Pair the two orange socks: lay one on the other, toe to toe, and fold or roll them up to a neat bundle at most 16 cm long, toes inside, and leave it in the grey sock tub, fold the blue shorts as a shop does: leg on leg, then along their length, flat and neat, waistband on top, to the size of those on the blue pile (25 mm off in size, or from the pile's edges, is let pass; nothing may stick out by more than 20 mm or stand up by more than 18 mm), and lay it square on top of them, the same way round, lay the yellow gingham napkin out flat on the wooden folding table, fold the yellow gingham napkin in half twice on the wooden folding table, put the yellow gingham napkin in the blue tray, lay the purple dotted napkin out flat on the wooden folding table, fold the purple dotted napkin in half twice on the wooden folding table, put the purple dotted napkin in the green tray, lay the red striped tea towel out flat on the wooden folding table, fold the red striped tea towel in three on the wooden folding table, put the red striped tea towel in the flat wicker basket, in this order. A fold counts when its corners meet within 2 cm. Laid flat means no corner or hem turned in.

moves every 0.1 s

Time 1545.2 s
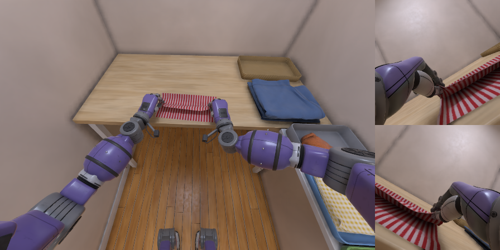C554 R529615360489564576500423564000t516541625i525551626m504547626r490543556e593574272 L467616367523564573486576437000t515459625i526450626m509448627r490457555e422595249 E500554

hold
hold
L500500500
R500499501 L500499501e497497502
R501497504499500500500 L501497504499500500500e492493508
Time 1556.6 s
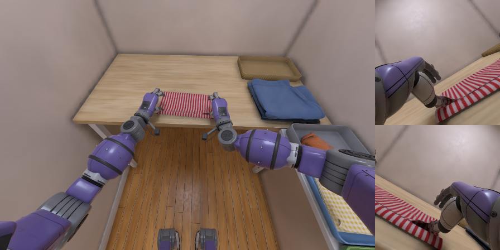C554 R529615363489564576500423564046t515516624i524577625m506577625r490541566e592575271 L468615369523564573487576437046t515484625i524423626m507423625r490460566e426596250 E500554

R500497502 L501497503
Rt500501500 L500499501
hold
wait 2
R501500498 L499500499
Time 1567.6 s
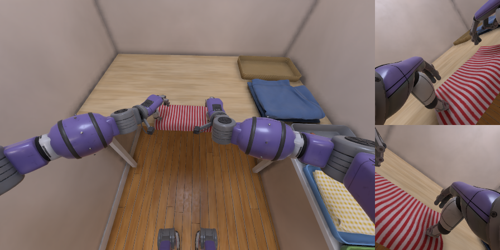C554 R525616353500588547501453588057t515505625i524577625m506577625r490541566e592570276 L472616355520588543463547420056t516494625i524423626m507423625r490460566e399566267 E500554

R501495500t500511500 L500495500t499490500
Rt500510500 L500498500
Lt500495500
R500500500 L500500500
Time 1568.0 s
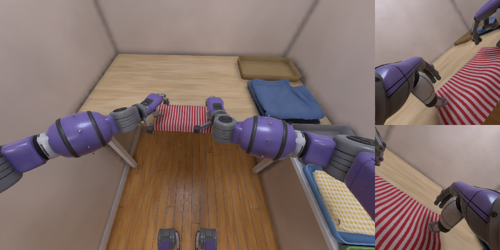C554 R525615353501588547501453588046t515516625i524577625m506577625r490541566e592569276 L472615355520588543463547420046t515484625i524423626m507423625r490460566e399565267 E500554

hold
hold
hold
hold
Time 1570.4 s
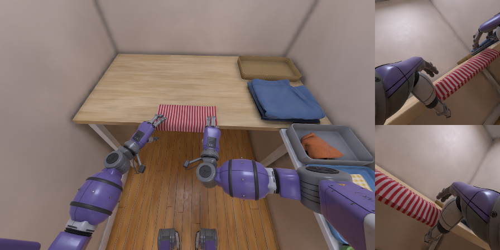C554 R525628335515564575513423563092t515494624i524600626m506600625r490541566e582586265 L469628336538564567468577444092t515507624i524400625m507400626r490460566e429601221 E500554

R502510512e495500503 L505509512
R502505513 L504505512
R502502512 L503502511
R501500511 L503501511
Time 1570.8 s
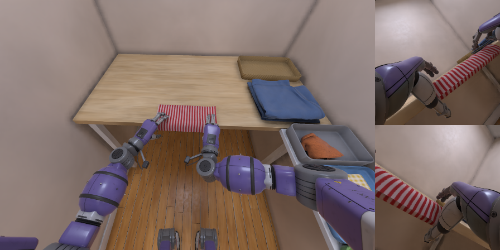C554 R526630340515564575513423563092t515494624i524600626m506600625r490541566e580586267 L470630342538564567468577444092t515507624i524400625m507400626r490460566e432602226 E500554

R501499510 L504500511
R501499510 L504500510
R502500510 L504499510
R501500508 L503500508
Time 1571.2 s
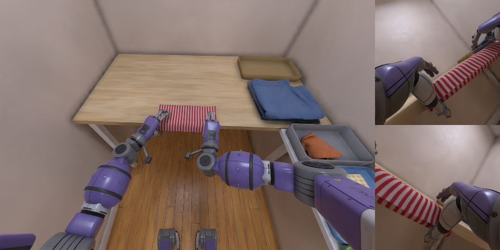C554 R526630345515564575513423563092t515494624i524600626m506600625r490541566e580586268 L472630346538564567468577444092t515507624i524400625m507400626r490460566e433602231 E500554

R501500505 L502499505
R500499503 L501500502
L500500501
R500500500
hold
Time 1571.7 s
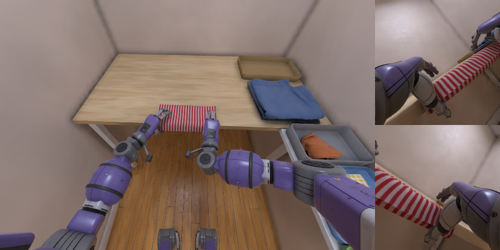C554 R526630346515564575513423563092t515494624i524600626m506600625r490541566e579585269 L472629347538564567468577444092t515507624i524400625m507400626r490460566e433602232 E500554

hold
R500501499502500499500t500504500i500498500m500497500 L499501499502500499500t500496500i500505500m500502499
R499502497505499499500t500506500i500496500m500495500 L498503497504499497500t500494500i500507500m500504499
R499504495508498499500t500506500i500496500m500495500 L497504495506499496500i500506500m500505500
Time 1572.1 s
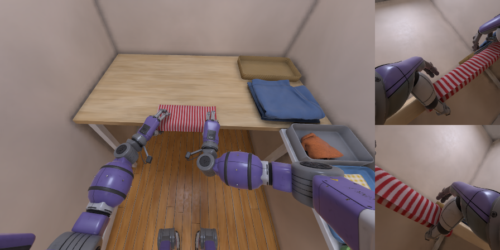C554 R526630345515560578512420559083t515498624i524597626m506596625r490541566e579586268 L472630346539560569470580447083t515502624i524406625m507403625r490460566e437603231 E500554

R499504494510498498500t500504500i500496500m500495500 L497504495509499495500t500495500m500506500
R498504495511498498500i500496500m500496500 L498504496510499494500t500496501i500504501m500503501
R498504497511498498500t500503500i500501500m500499500e489505500 L498504497510498494500t500490501i499507501m500505500r500499498
R500503499511499498500t500509500i500498500m500497500r500500499e488504502 L498503500510498495500t499500500i499500500m500501500r500499500e512501508
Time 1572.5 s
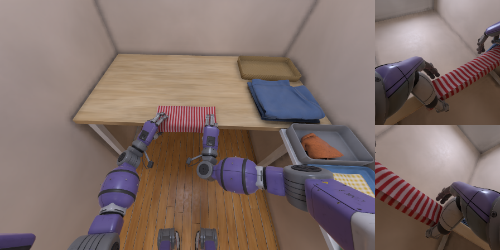C554 R526631344514547587508412546076t515502624i524595626m506593625r490541566e575588267 L471631345542546578478589459069t515494625i523412626m507409625r490459565e447605231 E500554

R500502502510499498500t500501500m500499500r500500501 L499502503508499496500i500497500r500500501
R500501504507499499500t500498500r500500501 L499502506506499497500t500504499
R500500506504499499500 L500500507504499497500
R500499507t500498500 L501500508
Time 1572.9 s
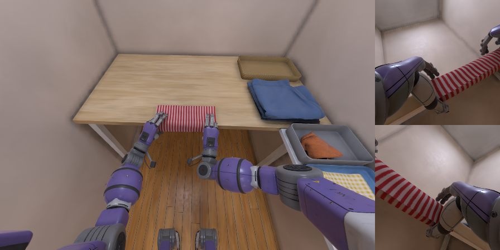C554 R526631346514538592505407537074t515503624i523592626m506591625r490541566e571590268 L471631347543537583483593467076t515498624i524408626m507408625r490460564e450604236 E500554

R500498506501500500500 L500498509
R500496503 L500496508r500500504
R500495501 L500496505r500500505
R500495501 L500497503r500500506e491499501
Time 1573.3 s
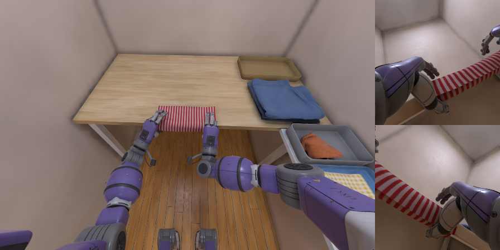C554 R526629347514537592506407537074t515502624i523592626m506591625r490541566e571589268 L471628348542537583483593467076t515498624i524408626m507408625r490460566e450604236 E500554

R500496500 L501498502e490499501
hold
L500500500500501500500
L500500500
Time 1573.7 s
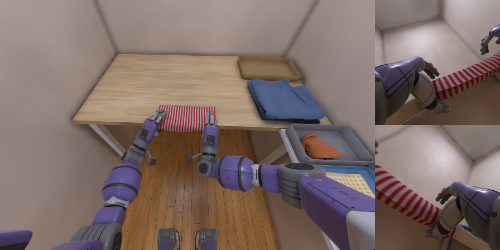C554 R526628346514537592506407537074t515502624i523592626m506591625r490541566e572589268 L471628348543538582483593467076t515498624i524408626m507408625r490460569e448604236 E500554

Lr500500499
hold
Lr500500498
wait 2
R500501499
R500501497
R500502494 Lr499500499
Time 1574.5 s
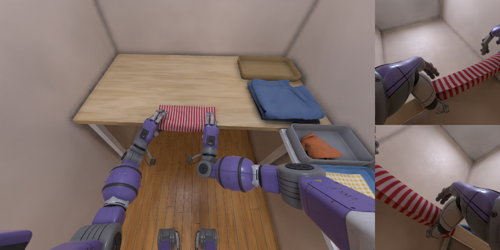C554 R526629346514537592506407537074t515502624i523592626m506591625r490541566e572589268 L471628348543538582483593467076t515498624i524408626m507408625r490460567e448604236 E500554

R500502492
R499503491
R499503491
R499503489 Lr501501500
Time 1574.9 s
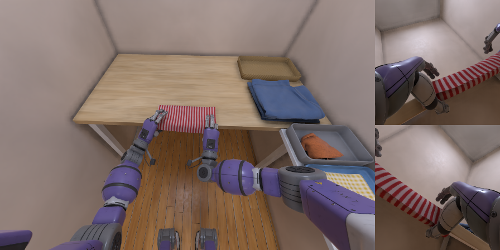C554 R525630342514537592506407537074t515502624i523592626m506591625r490541566e573590266 L471628348543538582483593467076t515498624i524408626m507408625r489460566e448604236 E500554

R499503488
R499503488
R499502487
R499502486502500500500
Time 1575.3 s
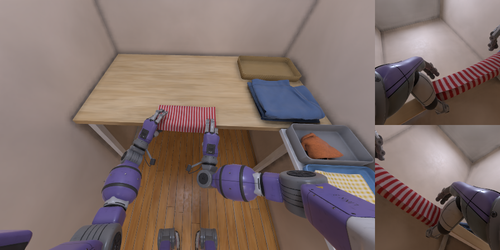C554 R525631337514537592506407537074t515502624i523592626m506591625r490541566e574591264 L471628348543538582483593467076t515498624i524408626m507408625r490460566e448604236 E500554

R499502485503499500500
R499502484504499499500
R499502484505499499500
R499502487504499499500e497503498
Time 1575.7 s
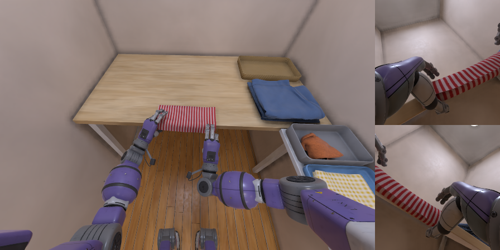C554 R525631330513532594504405531074t515502624i523592626m506591625r490541566e573593261 L471628348543538582483593467076t515498624i524408626m507408625r490460566e448604236 E500554

R500501491503500500500
R500500496 Lr500499500
hold
R500500500
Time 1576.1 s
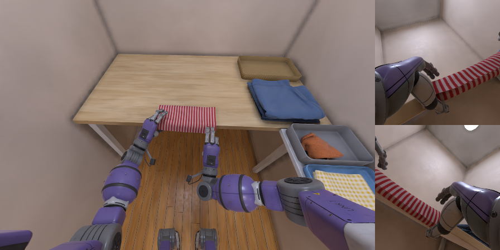C554 R525631328513529595504404529074t515502624i523592626m506591625r490541566e573593261 L471628348543538582483593467076t515498624i524408626m507408625r490459566e448604236 E500554

hold
hold
Lr500501501
Rt500499500i500501500m500501500
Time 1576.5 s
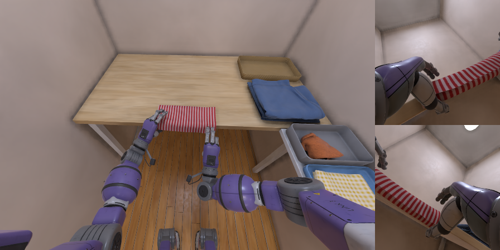C554 R525631328513529595504404529074t515502624i523592626m506591625r490541566e573593261 L471628348543538582483593467076t515498624i524408626m507408625r490459566e448604236 E500554

Rt500496500i499505500m500503500r500499505
Rt500491500i498508500m499508501r499503528
Rt500488499i498508500m498512501r497531551
Rt500490499i499508499m498511500r496558546
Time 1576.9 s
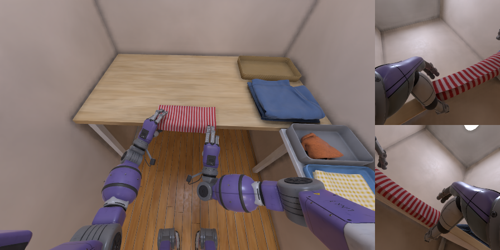C554 R525631328513529595504404529092t515493624i522601626m505600626r489546600e573593261 L471628348543538582483593467076t515498624i524408626m507408625r490460567e448604236 E500554

Rr499555523
Rr501535503 Lr500500499
Rr501516498
hold
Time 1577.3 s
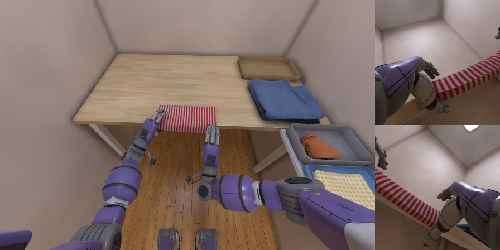C554 R525631328513529595504404529096t515488623i521604625m504606626r488604622e573593261 L471628348543538582483593467076t515498624i524408626m507408625r490460566e448604236 E500554

hold
hold
hold
hold
hold
hold
hold
hold
Lr499500501
hold
hold
hold
Lr501500500
hold
hold
hold
hold
Lr500501499
hold
hold
hold
hold
hold
hold
Lr500499500
hold
Lr500500501
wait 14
Lr500500499
hold
R500501501t500509502i500497501m500496500r500496500
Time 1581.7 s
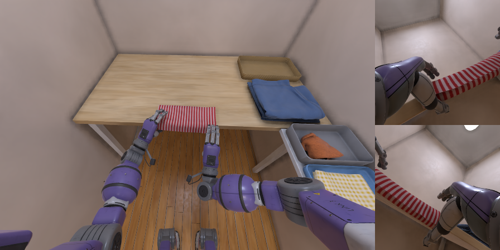C554 R525631328513529595504404529096t515488623i521603625m504606626r488607622e573593261 L471628348543538582483593467076t515498624i524408626m507408625r490460566e448604236 E500554

R500501504i500496501m500495500r500495500
R500502507r500495500
R501503511i500497500m500495500r500495500
R501505514i500497499m500495500r500495500 Lr500500501
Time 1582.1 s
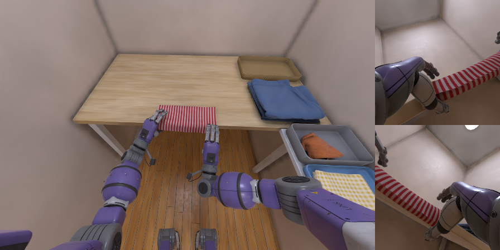C554 R525633331513529595504404529087t515496625i521598626m504599625r488599622e571593261 L471628348543538582483593467076t515498624i524408626m507408625r490460566e448604236 E500554

R501505516t500504501i499500500m500499500
R501503516t500499500i500501500m500499500r500499500
R501502516t500502500i500498500m500499500
R501503515t500509501i500493501m500497500
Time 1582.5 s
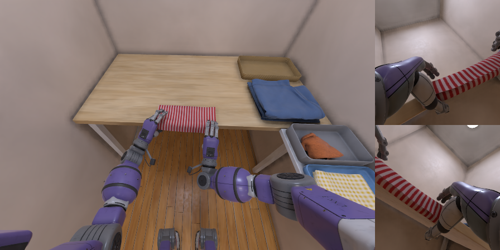C554 R525634338513529595504404529083t515499625i521596626m504597625r488597622e568593263 L471628348543538582483593467076t515498624i524408626m507408625r490460566e448604236 E500554

R501503516t500517501i500490501m500495500
R501502516t500496499i500502499m500500499
R500501516m500502500
R500500515
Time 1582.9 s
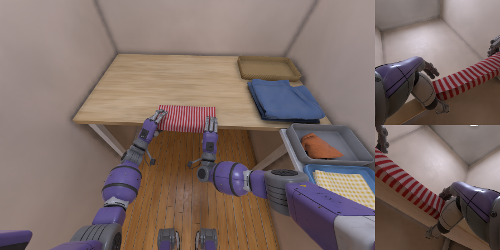C554 R526635345513529595504404529082t515499625i521596625m504597625r488597622e564593266 L471628348543538582483593467076t515498624i524408626m507408625r490460566e448604236 E500554

R500498513
R500497510
R501495507
R500494504
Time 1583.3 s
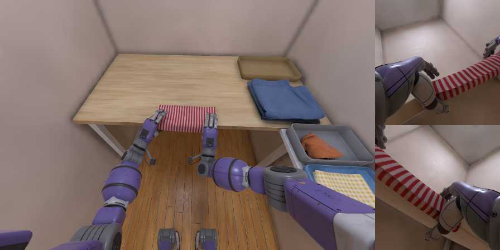C554 R526633349513529595504404529085t515497624i521597625m504597625r488597622e564592267 L471628348543538582483593467076t515498624i524408626m507408625r490460566e448604236 E500554

R500493501
R500494500 Lr500501500
R501495500
R500496500e504496504
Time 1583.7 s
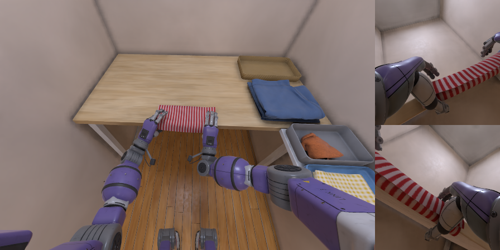C554 R526631349513529595504404529085t515497624i521597625m504597625r488597622e566591268 L471628348543538582483593467076t515498624i524408626m507408625r490460566e448604236 E500554

hold
hold
hold
R500500499t500502500i500498500m500499500r500499500 Lt500498500m500501500
R500499497t500505500i500494500m500495500r500495500 L500500499t500497500i500504500m500504500r500499500
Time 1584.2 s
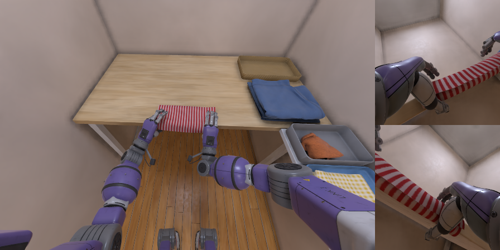C554 R526630349513529595504404529083t515498624i521595625m504596625r488597622e566590269 L471628348543538582483593467074t515497624i524408626m507408625r490460566e448604236 E500554

R500499495t500505500i500494500 L500500498t500497500
R500498494t500505500i500494500m500495500r500495500 L500500497t500497500i500499500m500501500
R500498494499500500500t500501500i500499500m500499500r500495500 L499500497t500491500i500501500m500503500r500500499
R500498494t500506501i500496501m500498500r500493500 L499500496t499500500m500501500r500501500
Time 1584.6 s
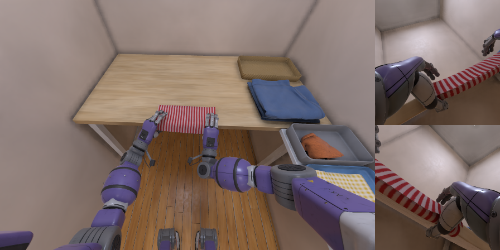C554 R526630346513530594504405530072t515503624i521589625m504591625r488589622e568590268 L471628347543538582483593467065t515491624i524411626m506412625r490460566e448604235 E500554

R499498493498500500500t500502500i500499500m500498500r500498500 L499499495
R499497493t500504500i500497500m500499500r500497500 L499499495t500504500m500499500e495500494
R500497494498500500500t500509500i500494500m500497500r500497500 L499499495e493500495
R500496494497500500500t500499500i500501500m500498500r500502500 L499498495r500499500e494500494
